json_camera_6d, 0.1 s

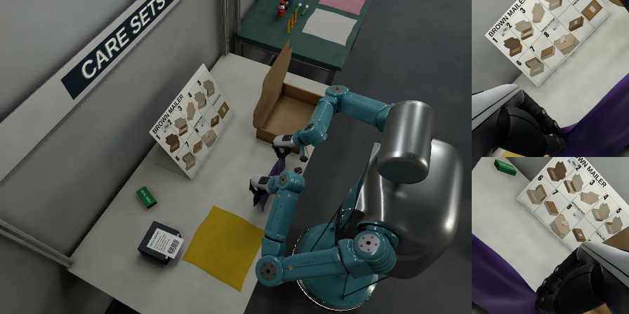R 184 -10 1307, 1 52 85, -88 -39 25, 0, tips 14 35 125, 21 49 125, 6 51 126. L 94 134 1218, 0 53 85, 88 40 -25, 0, tips 16 -38 125, 21 -51 126, 3 -47 124. Base. Camera 1228, 0 -52 -85
{"right": {"position": [0.184, -0.010, 1.307], "rotation": [-0.468, 0.755, -0.459, -0.884, -0.394, 0.253], "gripper": 0.000, "thumb": [0.014, 0.035, 0.125], "index": [0.021, 0.049, 0.125], "middle": [0.006, 0.051, 0.126]}, "left": {"position": [0.094, 0.134, 1.218], "rotation": [0.469, -0.747, 0.471, 0.883, 0.396, -0.252], "gripper": 0.000, "thumb": [0.016, -0.038, 0.125], "index": [0.021, -0.051, 0.126], "middle": [0.003, -0.047, 0.124]}, "base": [0.000, 0.000, 0.000]}

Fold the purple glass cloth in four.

{"right": {"position": [0.149, -0.013, 1.337], "rotation": [-0.468, 0.753, -0.463, -0.884, -0.399, 0.245], "gripper": 0.000, "thumb": [0.019, 0.072, 0.108], "index": [0.018, 0.027, 0.114], "middle": [0.005, 0.038, 0.119]}, "left": {"position": [0.060, 0.131, 1.249], "rotation": [0.465, -0.751, 0.470, 0.886, 0.395, -0.245], "gripper": 0.000, "thumb": [0.019, -0.074, 0.108], "index": [0.019, -0.027, 0.114], "middle": [0.005, -0.040, 0.119]}, "base": [0.000, 0.000, 0.000]}
